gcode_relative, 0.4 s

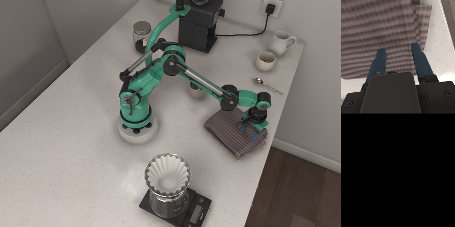R 378 116 61, 0 0 -100, 93 -38 0, 37. Camera 366 -446 841, -27 53 -80, 89 46 0

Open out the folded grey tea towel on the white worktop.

G91 G1 X20.7 Y-9.7 Z-21.8 A0.0 B0.0 C3.5 S37.0
